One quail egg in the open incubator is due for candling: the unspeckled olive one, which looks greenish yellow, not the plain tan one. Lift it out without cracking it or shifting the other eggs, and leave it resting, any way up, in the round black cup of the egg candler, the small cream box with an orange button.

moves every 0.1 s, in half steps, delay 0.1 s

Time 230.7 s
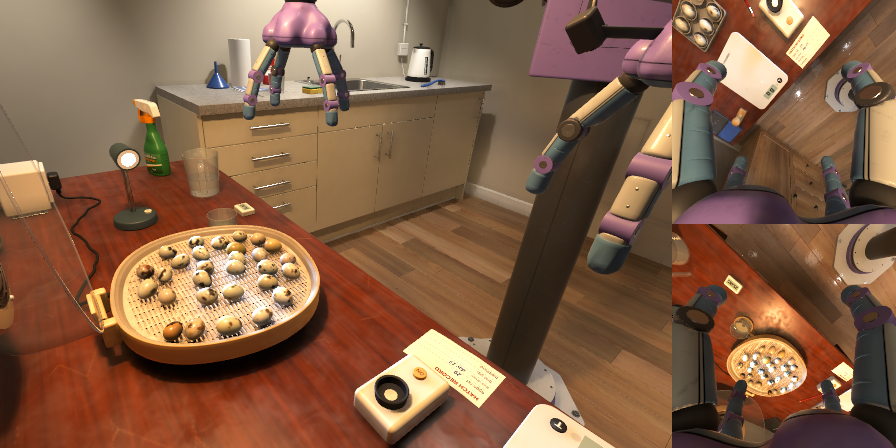C527 R485534440500600500557500418195t500390679i609500679m500609679r391500679 L574534320500600500443500582195t500610679i610500679m500390679r390500679

hold
Ri503500499r497500499
Ri513500494r487500494
Ri523500489r477500489
Ri526500486r474500486
Ri521500486r479500486
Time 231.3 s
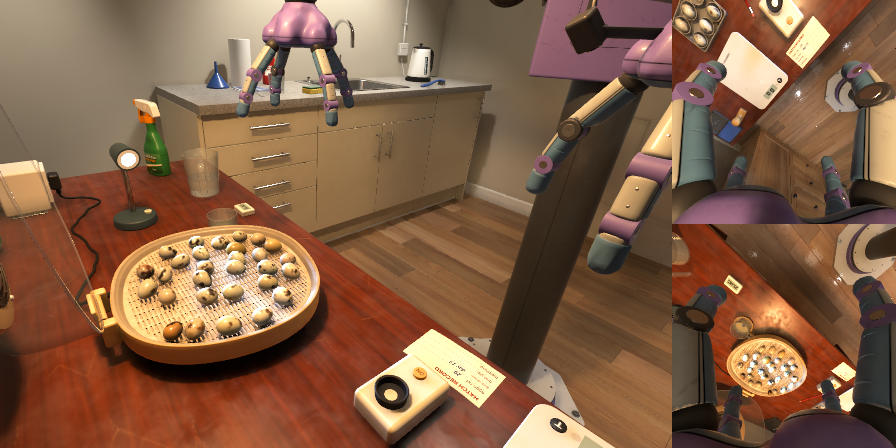C527 R485534440500600500557500418195t500390679i622500674m500609679r378500674 L574534320500600500443500582195t500610679i610500679m500390679r390500679

Ri513500489r487500489
Ri505500496r495500496
Ri507500494r493500494
Rt500501500m500499500
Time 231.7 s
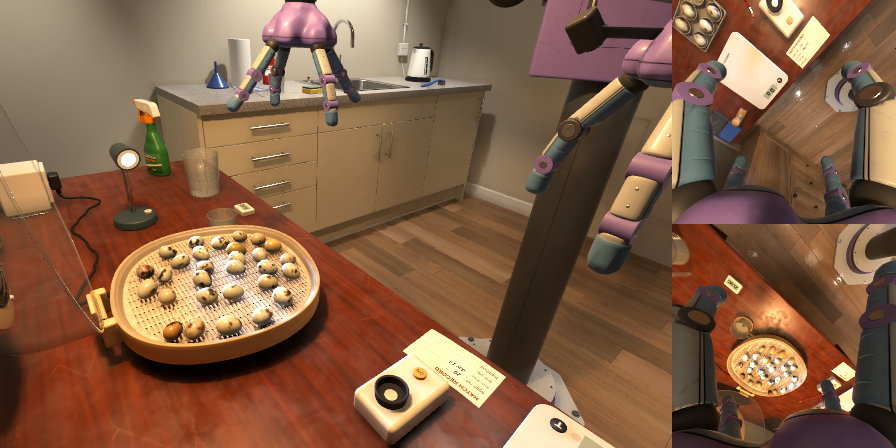C527 R485534440500600500557500418195t500390679i640500663m500609679r360500663 L574534320500600500443500582195t500610679i610500679m500390679r390500679

Rt500512500m500488500
R500500498498498500500t500512500
R497500495498496499500t500510499m500489499
R494502493496494499500t500506500m500490500
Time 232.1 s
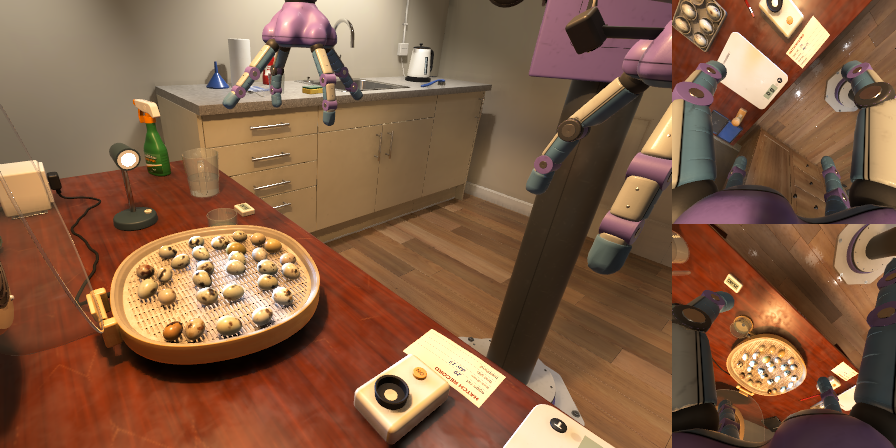C527 R485534439500600499558499419176t500402679i646500658m500598679r354500658 L574534320500600500443500582195t500610679i610500679m500390679r390500679

R493502489496490499500t500505500m500489500
R491502488494488500500t500505500m500488500
R487502483492486500500t500507500m500489500
R487504481487484499500t500508500m500489500
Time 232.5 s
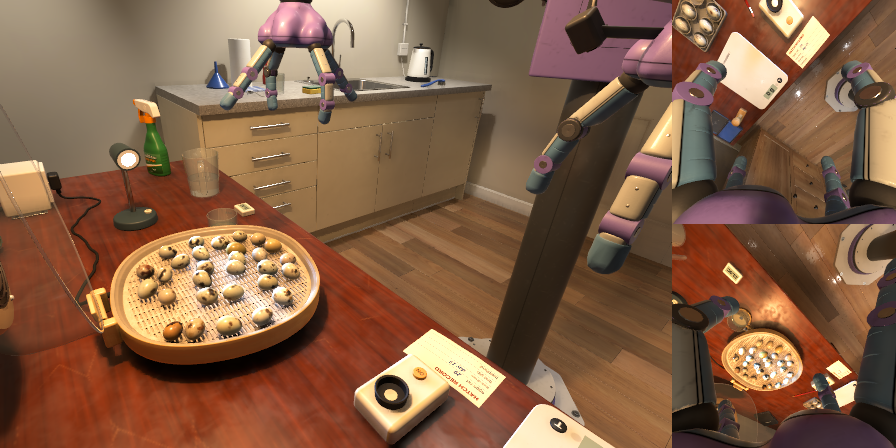C527 R483534437501600496564496423156t500409679i646500658m500584679r354500658 L574534320500600500443500582195t500610679i610500679m500390679r390500679

R486504479485480499500t500508500m500488500
R484504475485478499500t500508500m500488500
R481506472484476500500t500508500m500488500
R480504470480474503500t500508500m500488500
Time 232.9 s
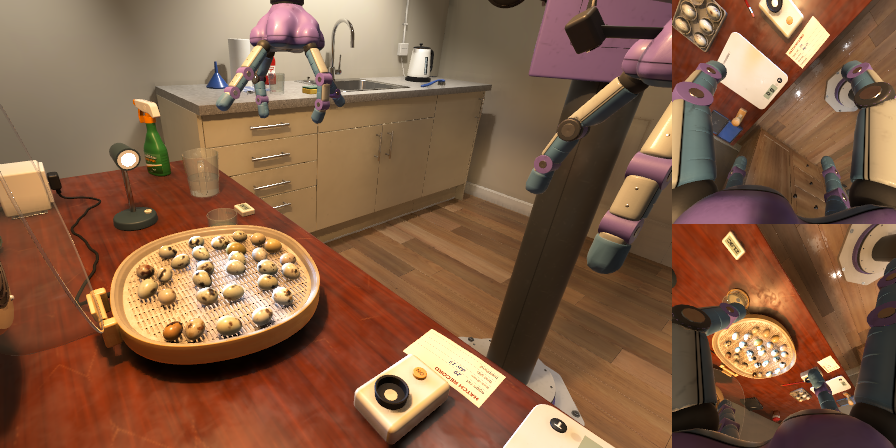C527 R480535432503599486575489435131t500420679i646500658m500570679r354500658 L574534320500600500443500582195t500610679i610500679m500390679r390500679

R480504470478474503500t500508500m500488500
R478506468479474505500t500508500m500488500
R480508468479474505500t500511500m500488500
R480506470479474505500t500512500m500487500
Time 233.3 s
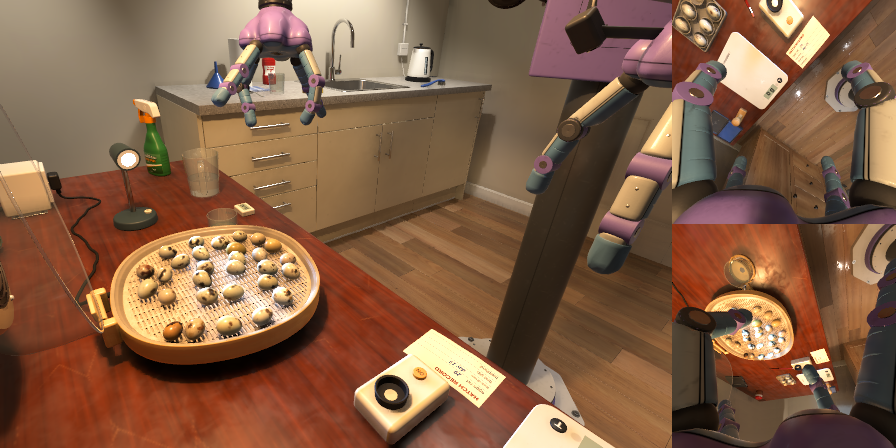C527 R477536425505596474585483451109t500429679i646500658m500558679r354500658 L574534320500600500443500582195t500610679i610500679m500390679r390500679

R480504470477476508500t500512500m500487500
R480506470476478510500t500512500m500487500
R483506471476478510500t500512500m500487500
R483506473476478510500t500513500m500494500
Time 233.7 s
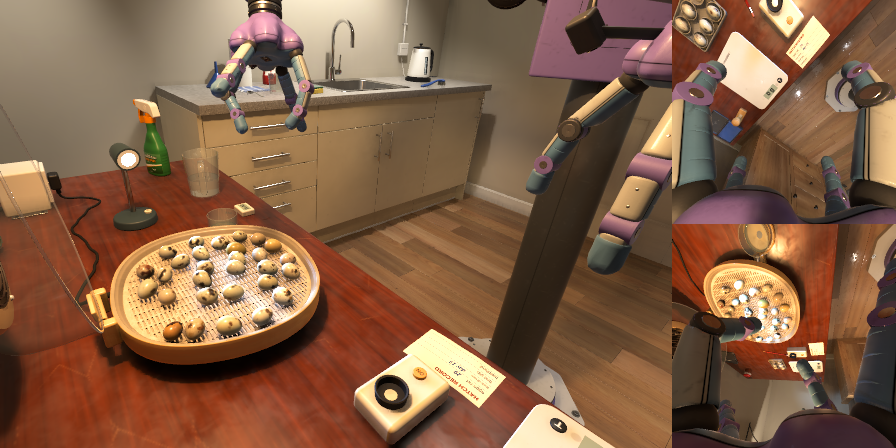C527 R472537418506591458594481473074t500446679i646500658m500540679r354500658 L574534320500600500443500582195t500610679i610500679m500390679r390500679

R483506473474480513500t500513500m500494500
R483506473475482515500t500513500m500496500
R484506475475484516500m500498500
R485506475476484518500t500507497i498500501m500487495r502500501
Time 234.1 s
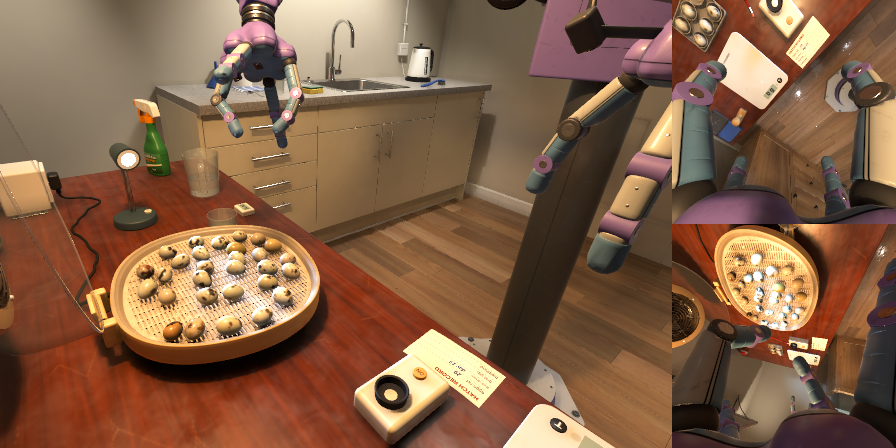C527 R469538411505583444599487491050t500463679i646500658m500533679r354500658 L574534320500600500443500582195t500610679i610500679m500390679r390500679

R488508478474486519500t500504500i499500500m500499500r501500500
R488508478474488521500t500507498i499500501m500490496r501500501
R489506480474490521500t500512495i498500501m500484492r502500501
R489506480477492522500t500499501i505500496m500504502r495500496
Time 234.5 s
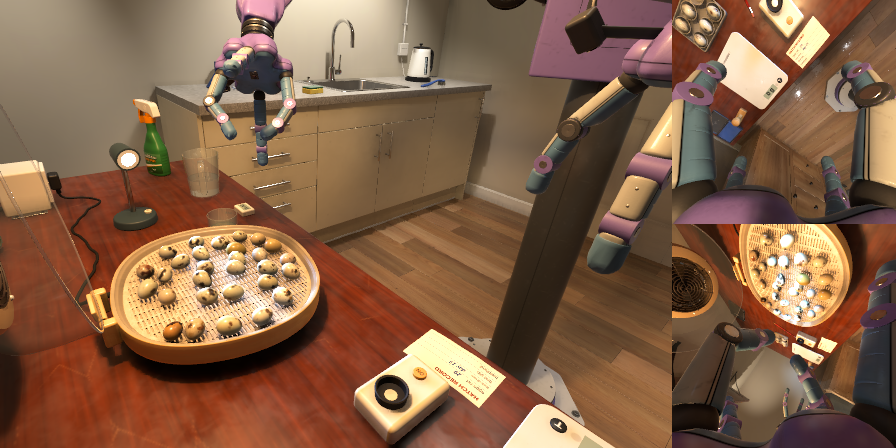C527 R466539406501572430600501502034t500471677i641500662m500525676r359500662 L574534320500600500443500582195t500610679i610500679m500390679r390500679

R490506484477494524500t500495503m500511504
R492506485478498526500
R495506489480500528500
R497506488484504527500i501500499r499500499
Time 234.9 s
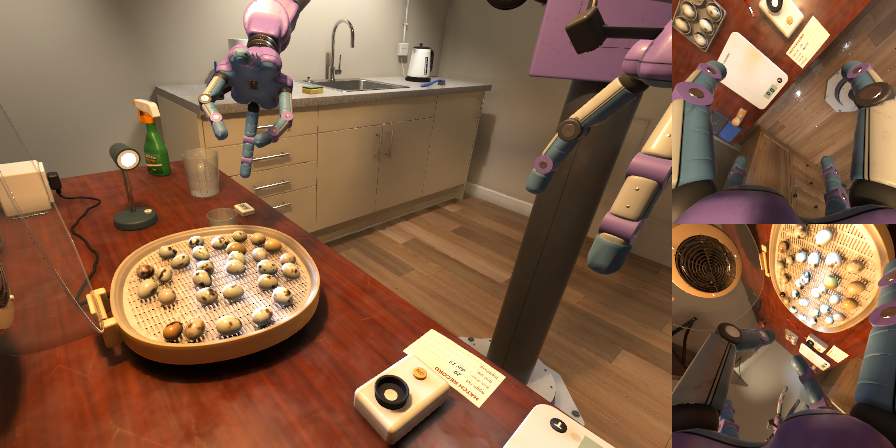C527 R463539402492559420598520504042t500469679i645500658m500531678r355500658 L574534320500600500443500582195t500610679i610500679m500390679r390500679

R498504490486506526500
R499504494488508528500
R499506496492510525500
R501504496496510517500
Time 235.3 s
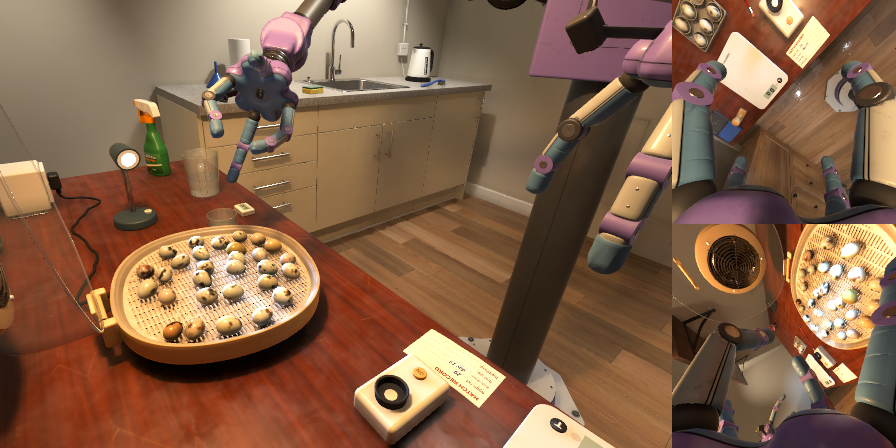C527 R462540401478549415592539498044t500468679i646500658m500532679r354500658 L574534320500600500443500582195t500610679i610500679m500390679r390500679

R501502498498506509500
R500502500499504502500
hold
hold
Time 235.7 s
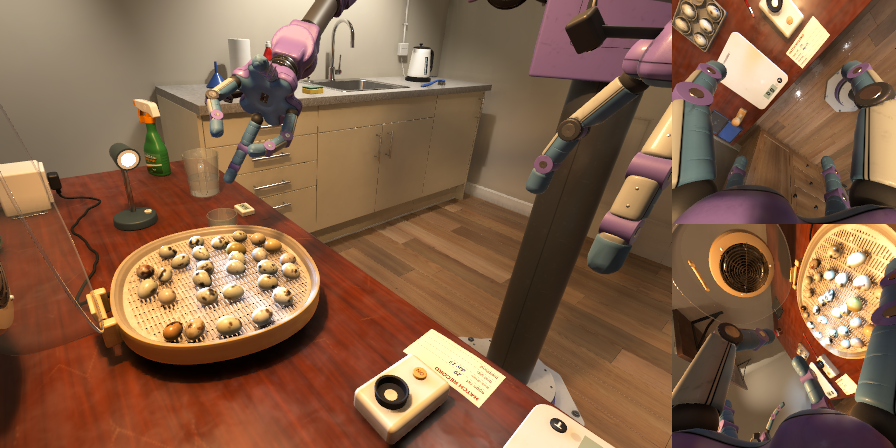C527 R462540400471546416589544493044t500468679i646500657m500532679r354500657 L574534320500600500443500582195t500610679i610500679m500390679r390500679

hold
hold
hold
hold
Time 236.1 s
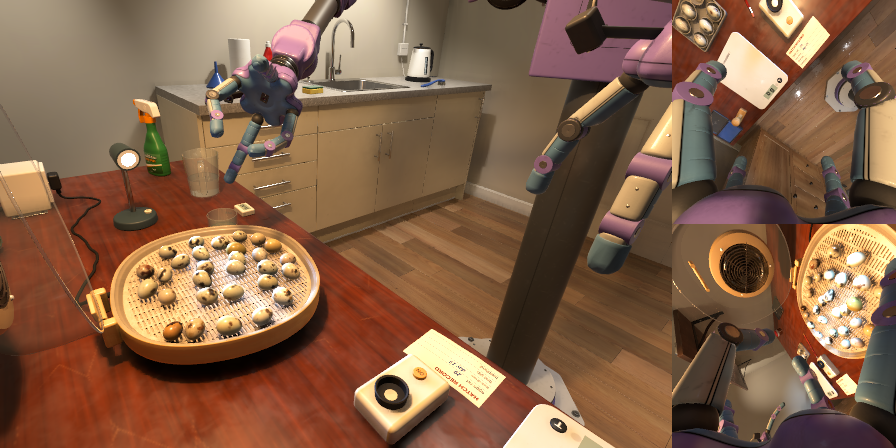C527 R462540400471546416590544493044t500468679i646500657m500532679r354500657 L574534320500600500443500582195t500610679i610500679m500390679r390500679

hold
R500500500501504506500
R499502502501512512500
R497504505503516514500
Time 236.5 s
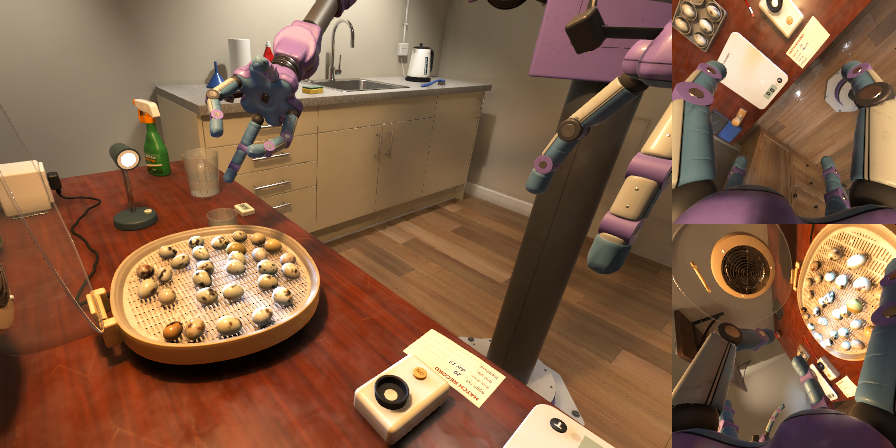C527 R462541400468545417588546492044t500468679i646500657m500532679r354500657 L574534320500600500443500582195t500610679i610500679m500390679r390500679

R501508504506514509500
R502510500512512505500
R503512497514510505500
R503512495517508502500
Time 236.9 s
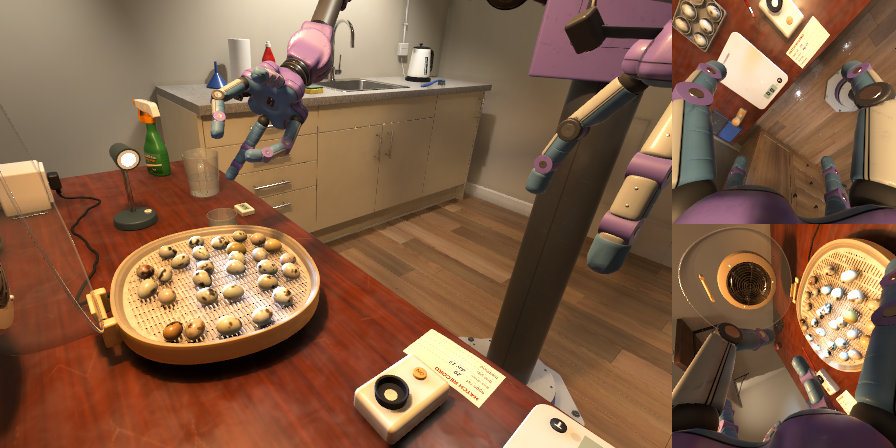C527 R462542401457547423584553486044t500468679i646500657m500532679r354500657 L574534320500600500443500582195t500610679i610500679m500390679r390500679

R501514496518506500500
R499514494520504499500
R498516492522502497500
R496516493523498494500
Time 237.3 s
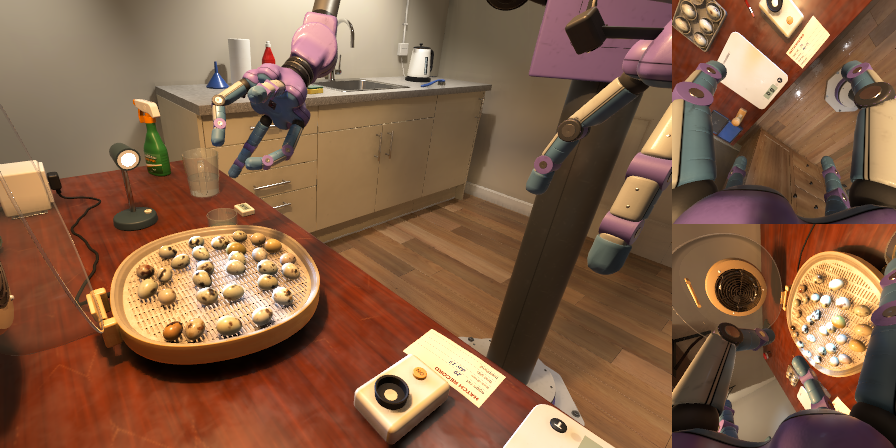C527 R462546400454557431583555490044t500468679i646500657m500532679r354500657 L574534320500600500443500582195t500610679i610500679m500390679r390500679

R496518491525496494500
R496518491525496494500
R498520490525494492500
R496520491522492490500
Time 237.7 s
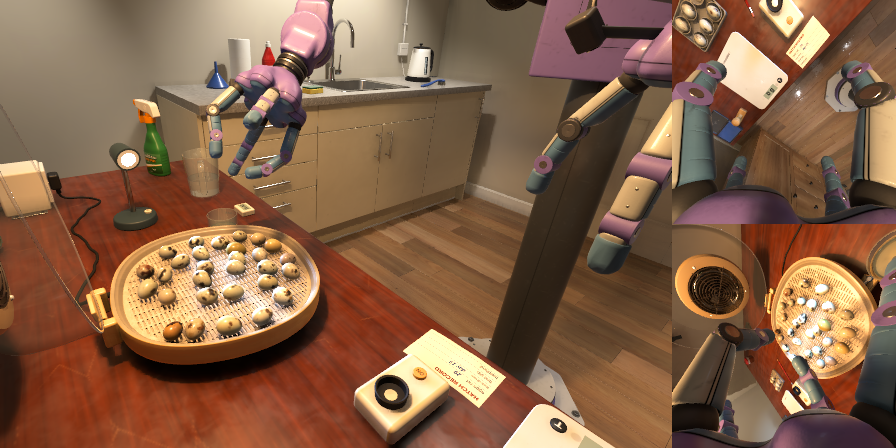C527 R461550399459570441586552501044t500468679i646500657m500532679r354500657 L574534320500600500443500582195t500610679i610500679m500390679r390500679

R495522489522492490500
R495524489524492490500
R497528486526490487500
R496532483529486485500
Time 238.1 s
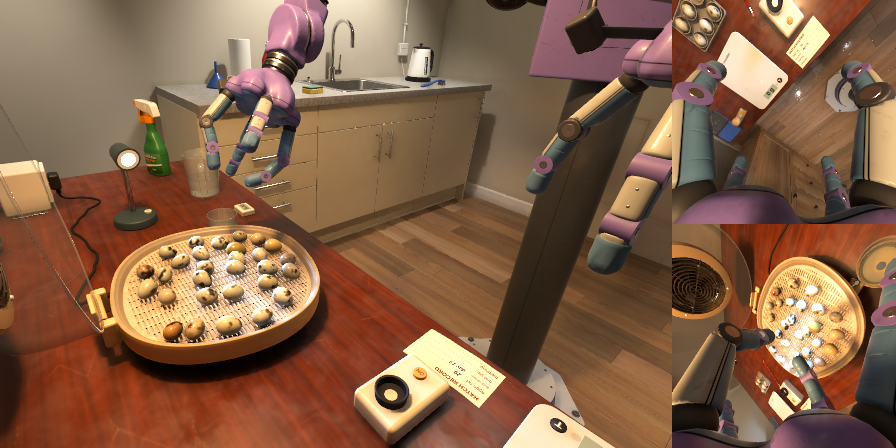C527 R460554399465578449588546511044t500468679i646500657m500532679r354500657 L574534320500600500443500582195t500610679i610500679m500390679r390500679

R497536478533482482500
R499542471535480477500
R503546462538476472500
R509550454539472468500
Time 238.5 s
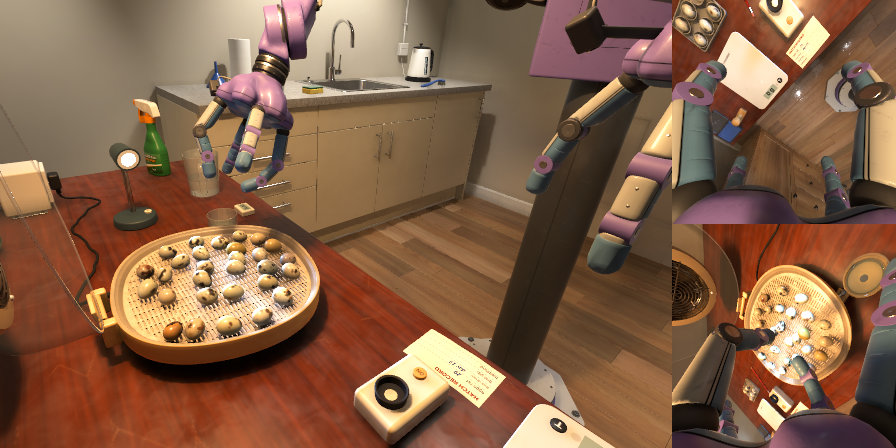C527 R457558401468585459589542517044t500468679i646500657m500532679r354500657 L574534320500600500443500582195t500610679i610500679m500390679r390500679

R517550444539470466500
R522552439536470462500
R520550441534472461500
R514544455528478462500
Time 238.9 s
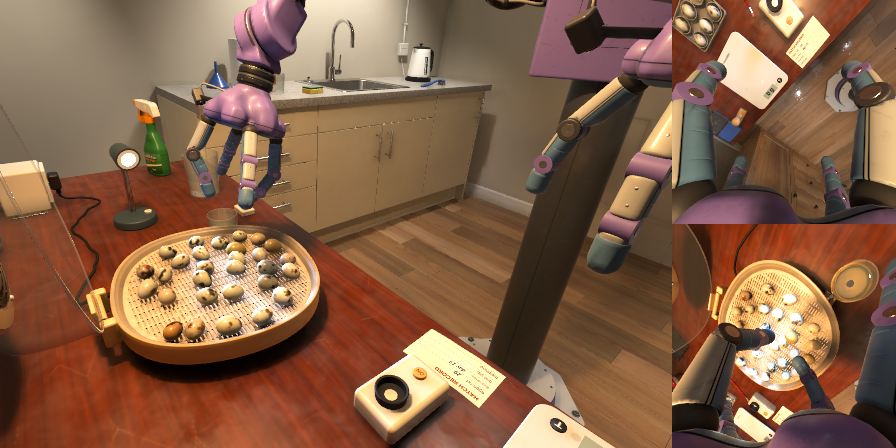C527 R458565397478594476589530534044t500468679i646500657m500532679r354500657 L574534320500600500443500582195t500610679i610500679m500390679r390500679

R498532476522488464500
R490528486523490461500
R492532475529492458500
R492528469532492455500
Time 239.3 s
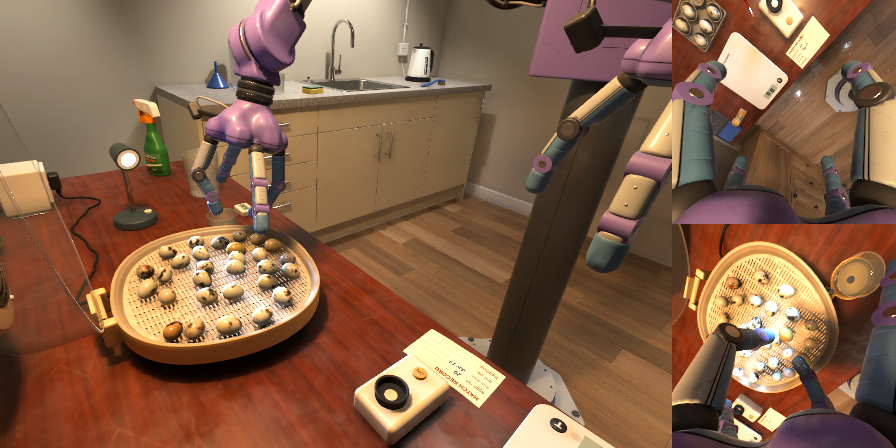C527 R460570396481596481588526541044t500468679i646500657m500532679r354500657 L574534320500600500443500582195t500610679i610500679m500390679r390500679

R495534470536492454500
R494538468539492451500
R492530459539496451500
R490518451539498451500
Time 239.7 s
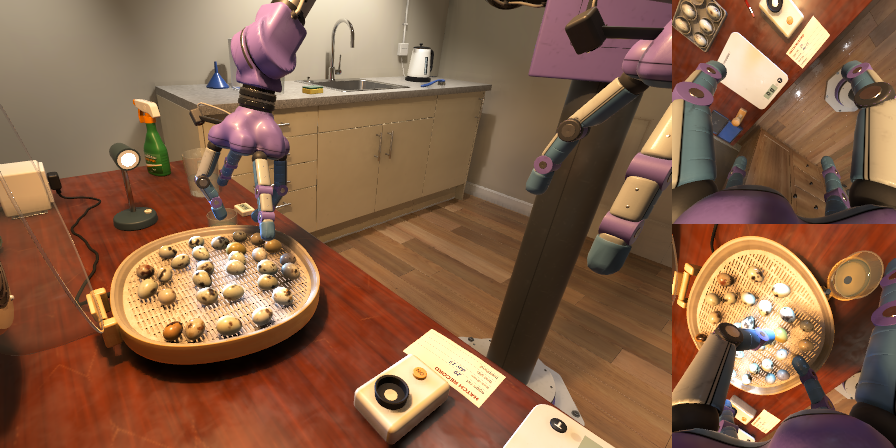C527 R461573398482597483587524544044t500468679i646500657m500532679r354500657 L574534320500600500443500582195t500610679i610500679m500390679r390500679

hold
R490522453
hold
hold
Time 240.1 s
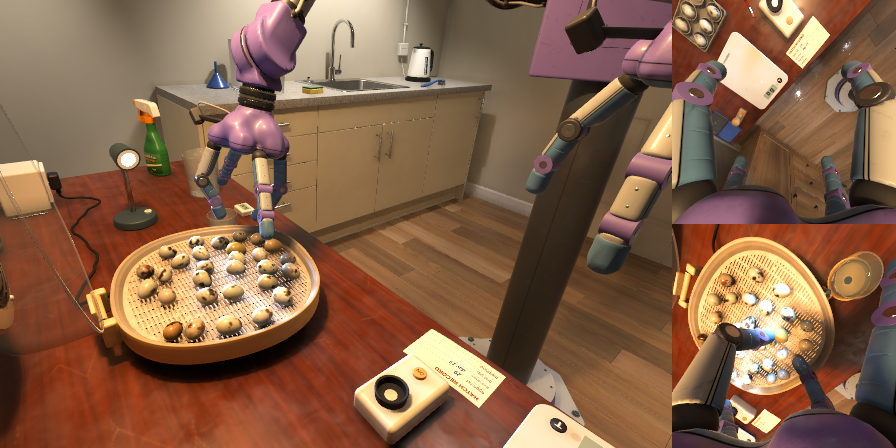C527 R461572398481597483587524543044t500468679i646500657m500532679r354500657 L574534320500600500443500582195t500610679i610500679m500390679r390500679

hold
R500500500500500500500
hold
hold
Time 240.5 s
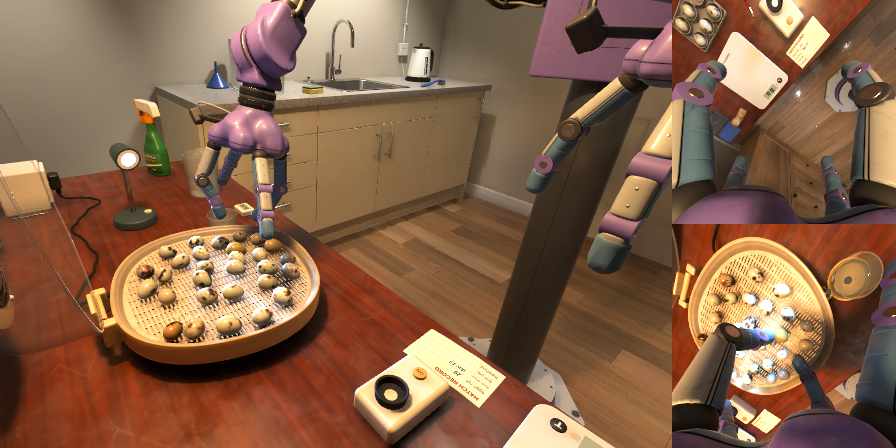C527 R461572398481597483587524543044t500468679i646500657m500532679r354500657 L574534320500600500443500582195t500610679i610500679m500390679r390500679

hold
hold
hold
R499498502
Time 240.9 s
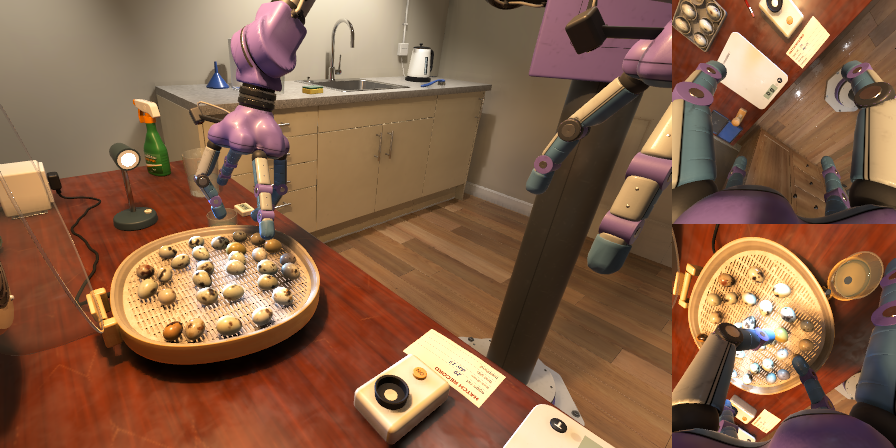C527 R461572398481597483587524543044t500468679i646500657m500532679r354500657 L574534320500600500443500582195t500610679i610500679m500390679r390500679

R498496509
R496494516
R493492522501502498500
R490490527
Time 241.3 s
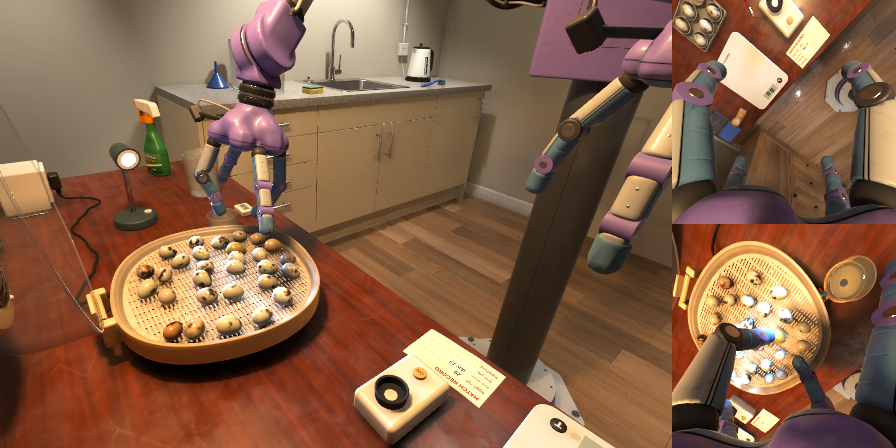C527 R460571400482597483587524543044t500468679i646500657m500532679r354500657 L574534320500600500443500582195t500610679i610500679m500390679r390500679

R490488533501502498500
R489486540503502497500
R490486544503502497500
R491486548503502497500
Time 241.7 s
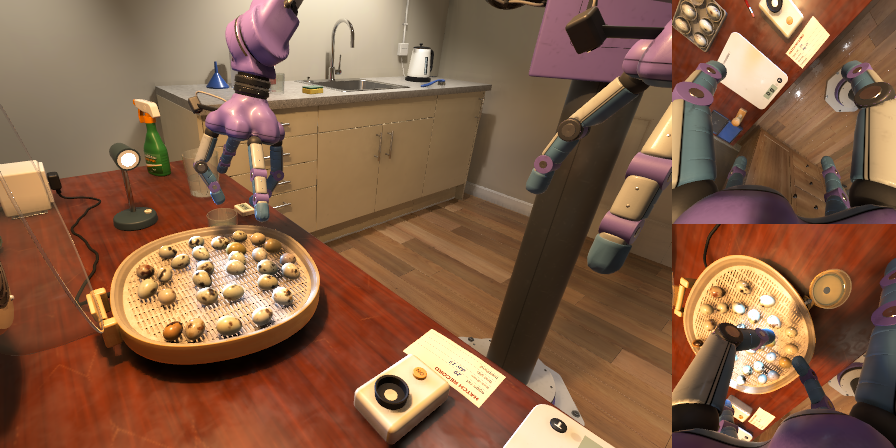C527 R458569408483597485588522542044t500468679i646500657m500532679r354500657 L574534320500600500443500582195t500610679i610500679m500390679r390500679

R492486551503502495500
R495486555
R497488556503502495500
R502490557503502495500
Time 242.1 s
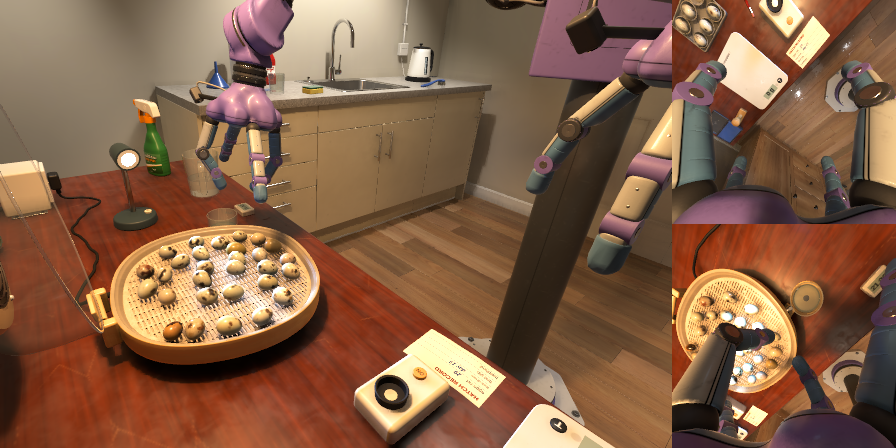C527 R457566419486598486589519542044t500468679i646500657m500532679r354500657 L574534320500600500443500582195t500610679i610500679m500390679r390500679

R503492555503500495500
R507494554500500494500
R511496553500500494500
R514498550500498494500
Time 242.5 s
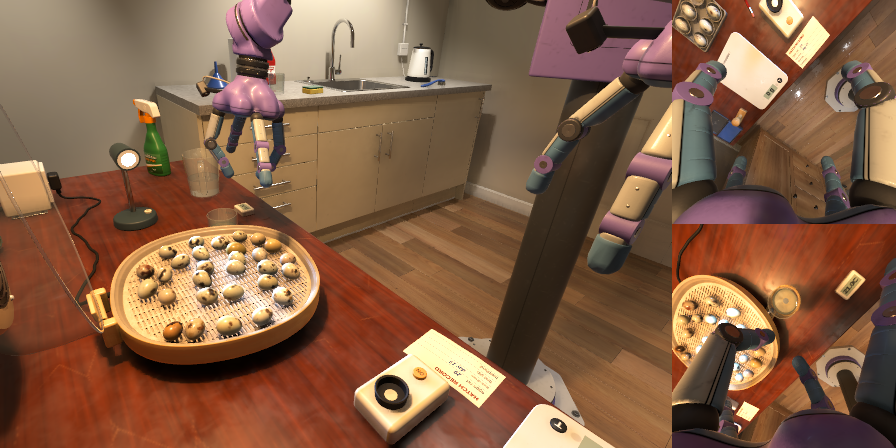C527 R458564431489599487590515541044t500468679i646500657m500532679r354500657 L574534320500600500443500582195t500610679i610500679m500390679r390500679

R519500543
R521504536499498496500
R524506531497496495500
R525506525497494495500
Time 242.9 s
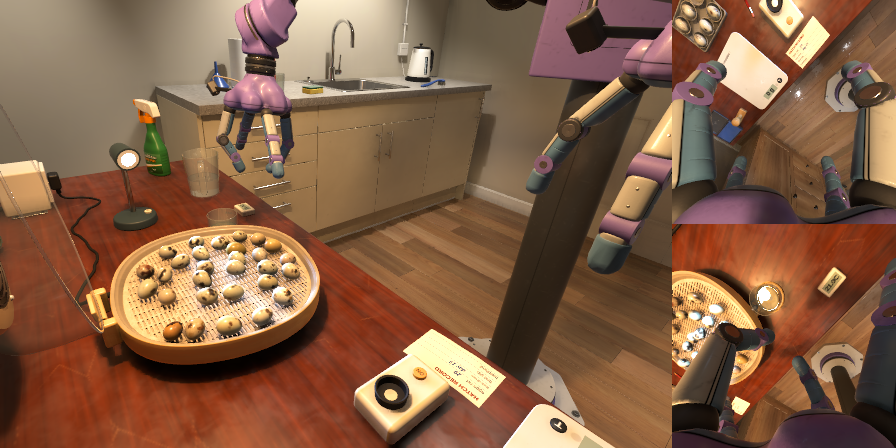C527 R461564439492599486589513543044t500468679i646500657m500532679r354500657 L574534320500600500443500582195t500610679i610500679m500390679r390500679

R527506518497494497500
R529506509496494499500
R531508501494494500500
R530506495494494501500
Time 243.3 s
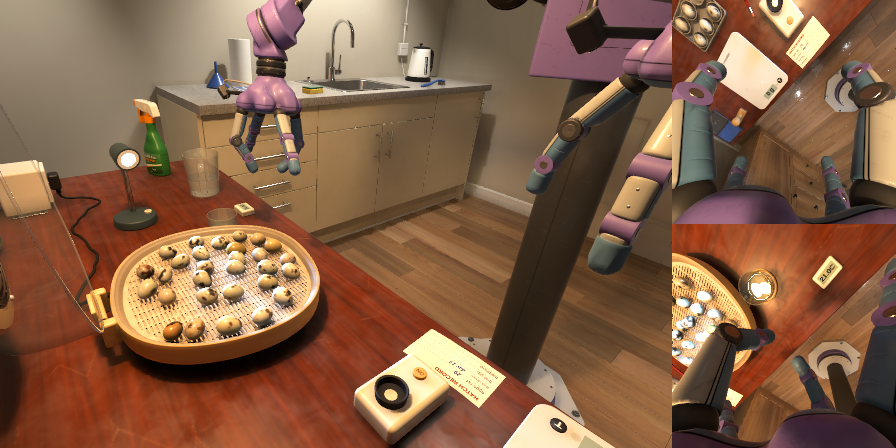C527 R468566442495598483587513547044t500468679i646500657m500532679r354500657 L574534320500600500443500582195t500610679i610500679m500390679r390500679

R528504487494494501500
R528502481492494502500
R527500475491494504500
R525498469489494507500
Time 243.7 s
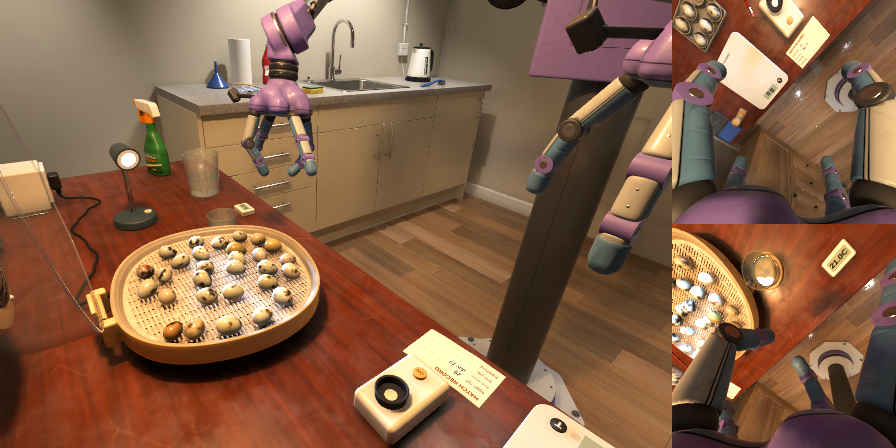C527 R474566439494597478585516550044t500468679i646500657m500532679r354500657 L574534320500600500443500582195t500610679i610500679m500390679r390500679

R524496465489494507500
R524492463491494506500
R521488462491494506500
R519486462491496506500
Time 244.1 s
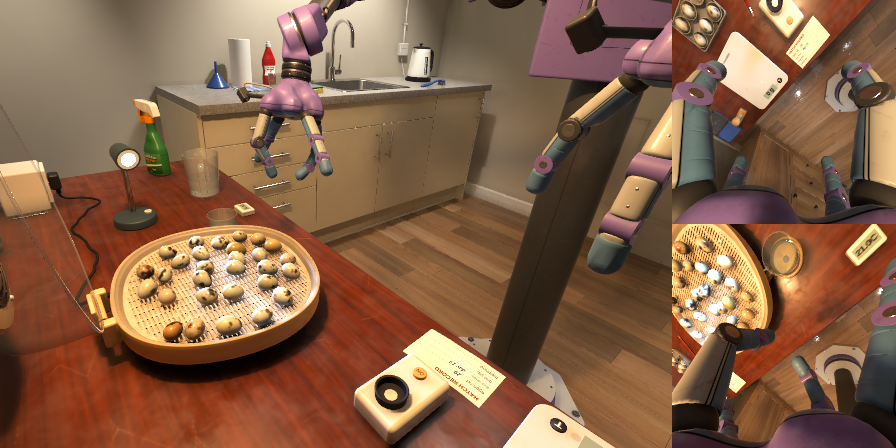C527 R479565432491595471582524552044t500468679i646500657m500532679r354500657 L574534320500600500443500582195t500610679i610500679m500390679r390500679

R517486461489496507500
R514484464489496507500
R514484466491496506500
R512482466491498506500
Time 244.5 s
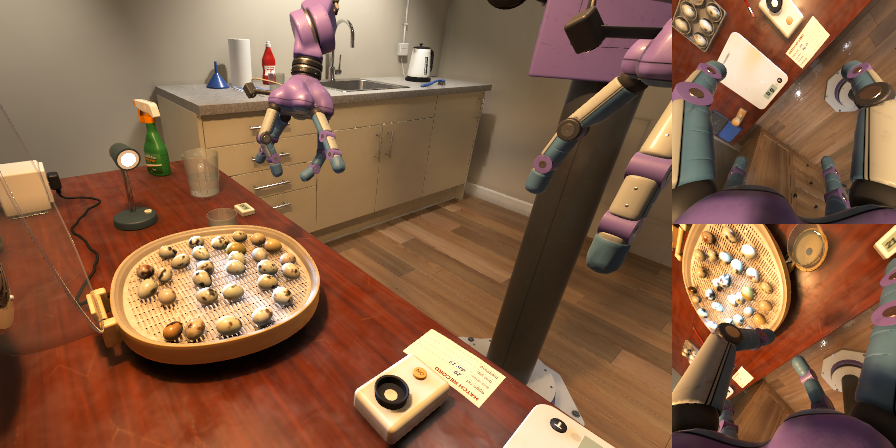C527 R483562424487592464579532553044t500468679i646500657m500532679r354500657 L574534320500600500443500582195t500610679i610500679m500390679r390500679

R509482471491500506500
R508484475493500504500
R507488480495498503500
R506490484497498503500
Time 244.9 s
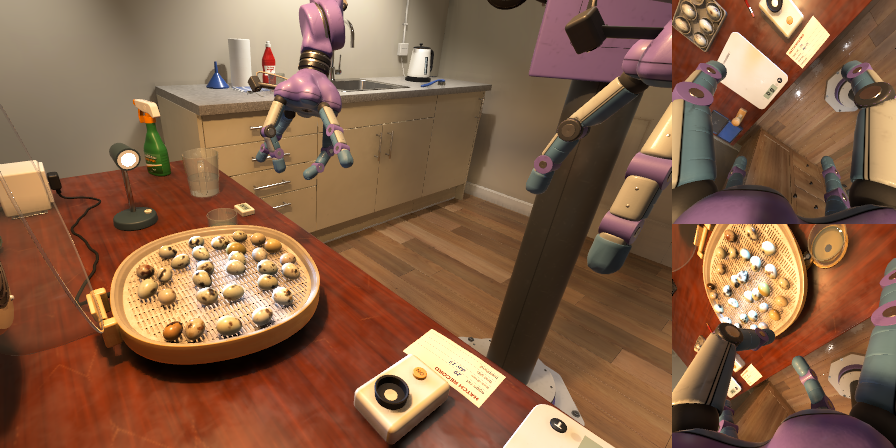C527 R485558418484590459577537551044t500468679i646500657m500532679r354500657 L574534320500600500443500582195t500610679i610500679m500390679r390500679

R503492489497500503500
R502494491
R501498496498500500500
hold
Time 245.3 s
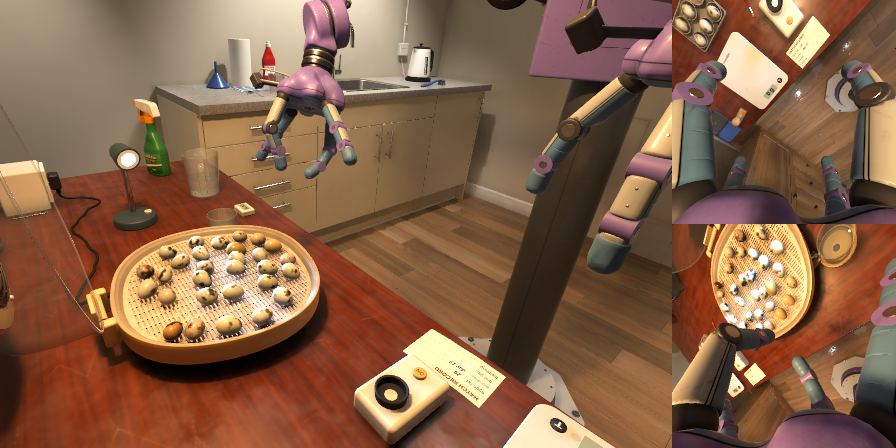C527 R485556415482589458576540551044t500468679i646500657m500532679r354500657 L574534320500600500443500582195t500610679i610500679m500390679r390500679

hold
hold
hold
hold
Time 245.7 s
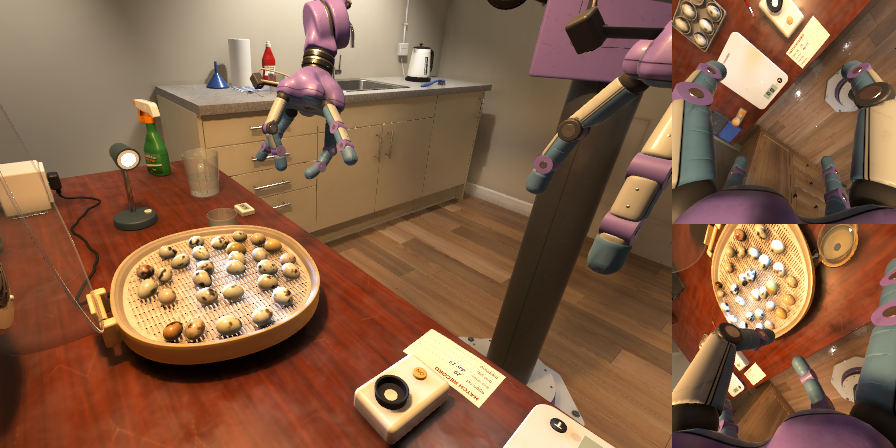C527 R485556415483589457576540551044t500468679i646500657m500532679r354500657 L574534320500600500443500582195t500610679i610500679m500390679r390500679

R498500500
R495500503500500502500
R493498504
R491498504500500502500
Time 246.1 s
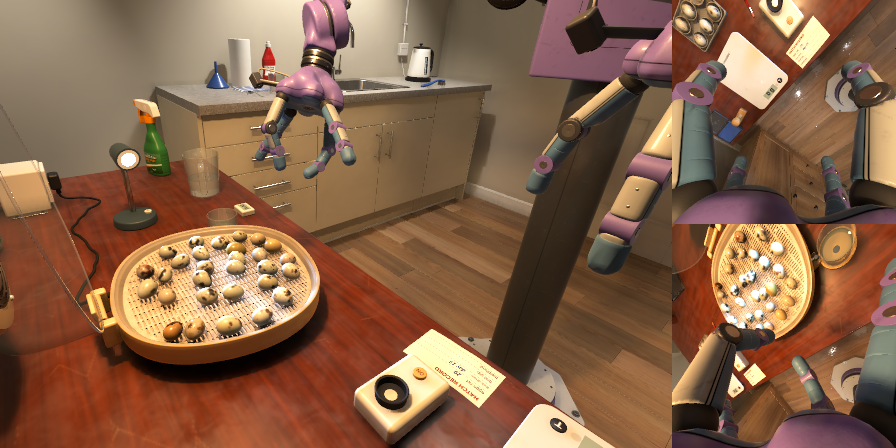C527 R485556416482589457576540551044t500468679i646500657m500532679r354500657 L574534320500600500443500582195t500610679i610500679m500390679r390500679

R489498507
R487500507499502504500
R485500508499502504500
R483500508501502504500
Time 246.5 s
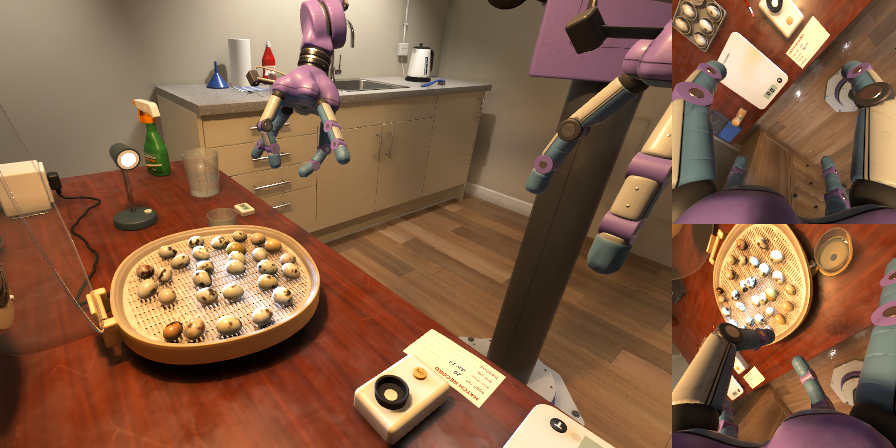C527 R482556417480588457576541551044t500468679i646500657m500532679r354500657 L574534320500600500443500582195t500610679i610500679m500390679r390500679

R482500511501502506500
R480500511501502506500
R480500511500502506500
R480502509500502506500
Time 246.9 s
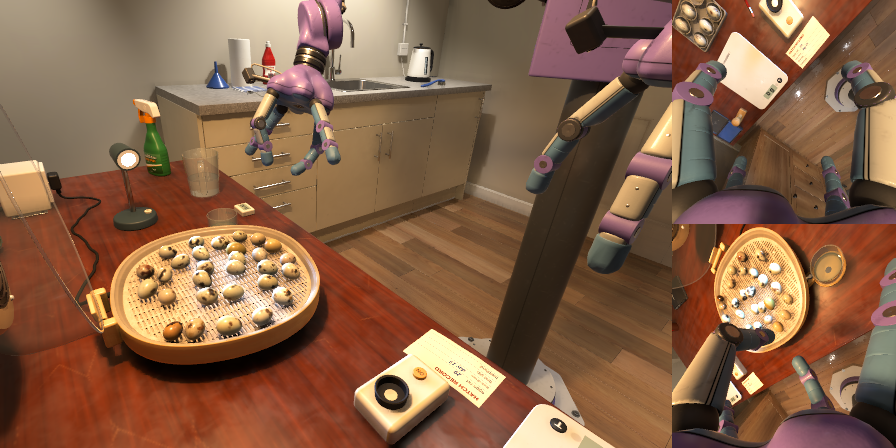C527 R479556419477588458575544550044t500468679i646500657m500532679r354500657 L574534320500600500443500582195t500610679i610500679m500390679r390500679

R480502509500502506500
R477504508502504508500
R479504507502504508500
R479504507502504508500
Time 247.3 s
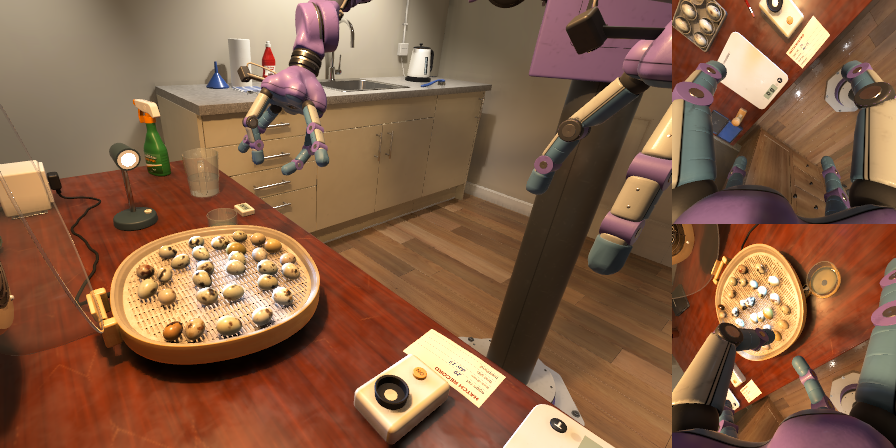C527 R473557421471587459573547549044t500468679i646500657m500532679r354500657 L574534320500600500443500582195t500610679i610500679m500390679r390500679

R482506502502504508500
R484506502502506508500
R485506499502506508500
R487508497501506506500
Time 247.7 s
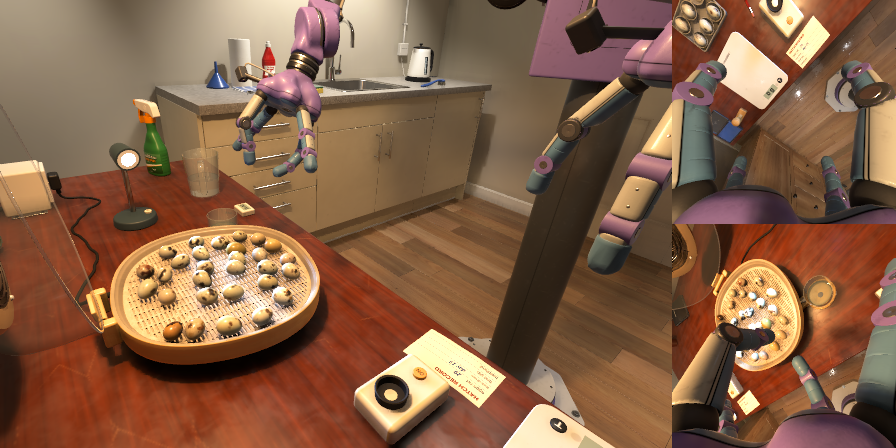C527 R469558422465585461572551547044t500468679i646500657m500532679r354500657 L574534320500600500443500582195t500610679i610500679m500390679r390500679

R488508495503504505500
R490506492503504505500
R493506489503506505500
R497506486503506505500
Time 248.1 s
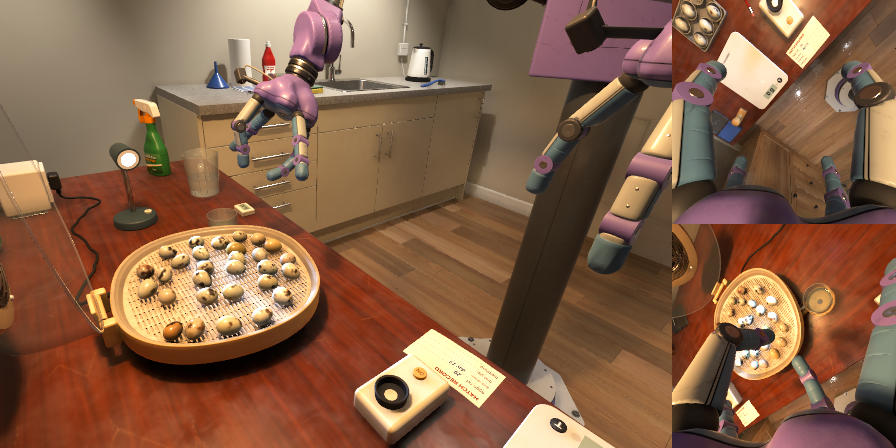C527 R467559421460584464572553545044t500468679i646500657m500532679r354500657 L574534320500600500443500582195t500610679i610500679m500390679r390500679

R498506482503506505500
R501504481503506505500
R505502478505506505500
R506500476505506503500
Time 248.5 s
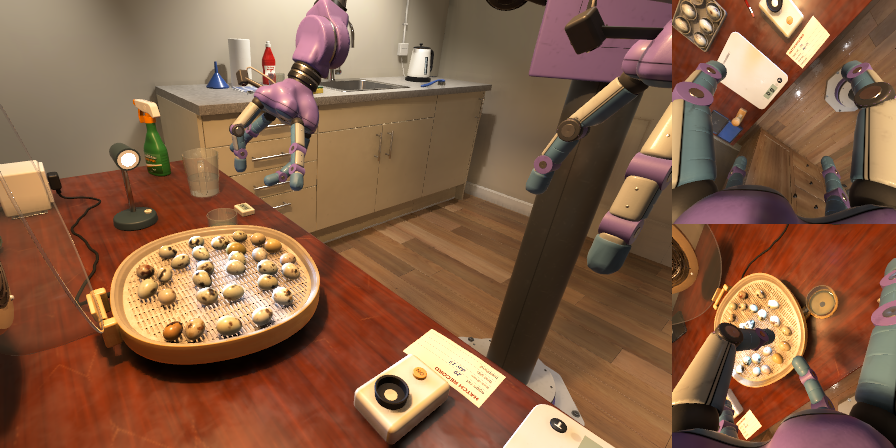C527 R466560417455583468572555543044t500468679i646500657m500532679r354500657 L574534320500600500443500582195t500610679i610500679m500390679r390500679

R506500476503504503500
R510498475503504503500
R512496474505504503500
R512494472505504503500
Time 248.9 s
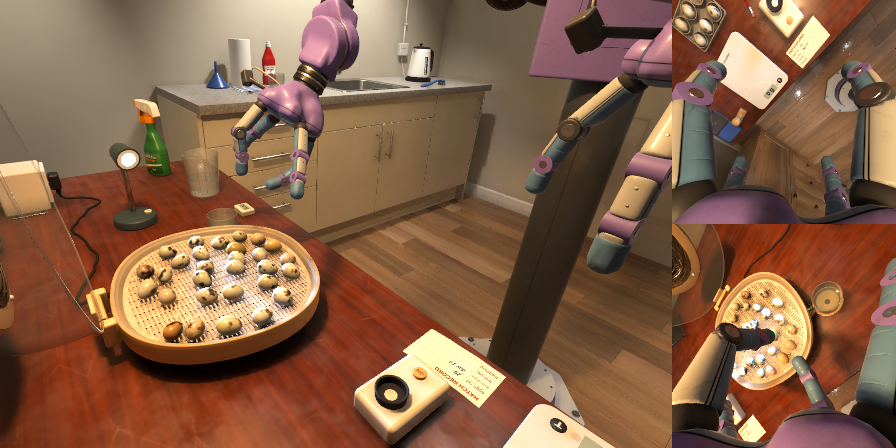C527 R468560412452583471572556542044t500468679i646500657m500532679r354500657 L574534320500600500443500582195t500610679i610500679m500390679r390500679

R512494472505504503500
R514492474
R516490473504502501500
R515490478504504501500
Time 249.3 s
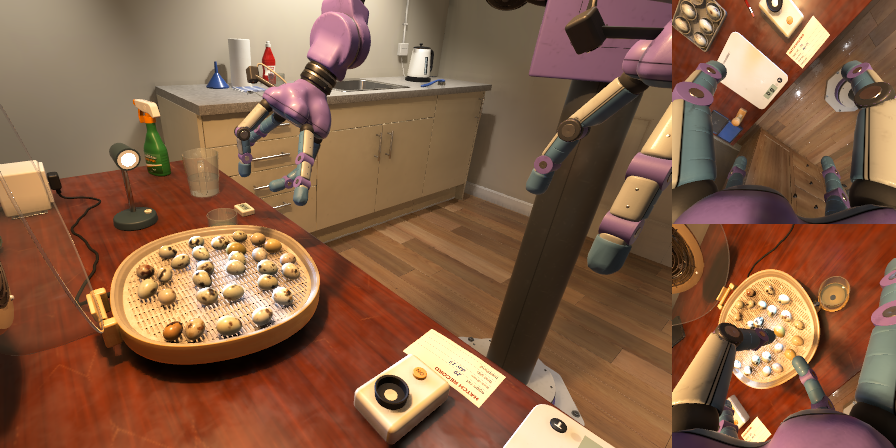C527 R470559407450583475572556541044t500468679i646500657m500532679r354500657 L574534320500600500443500582195t500610679i610500679m500390679r390500679

R515490478
R514492480502502501500
R512492481
R512492483502502500500
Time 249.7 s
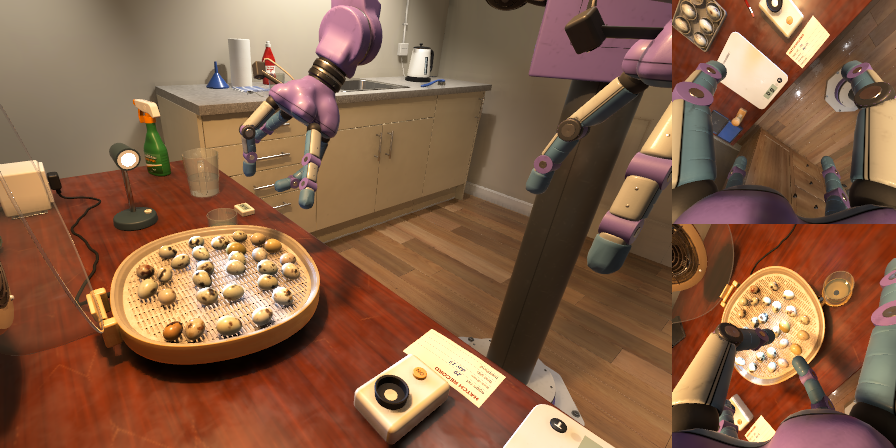C527 R474557402449583478572556541044t500468679i646500657m500532679r354500657 L574534320500600500443500582195t500610679i610500679m500390679r390500679

R511492487502502500500
R509494487
R507496488505502503500
R505498488
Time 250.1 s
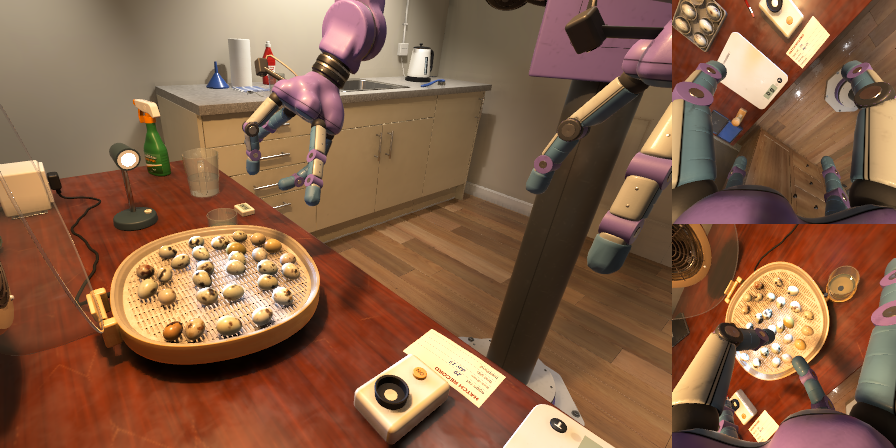C527 R476555400450583476573555541044t500468679i646500657m500532679r354500657 L574534320500600500443500582195t500610679i610500679m500390679r390500679

R506498490
hold
hold
hold
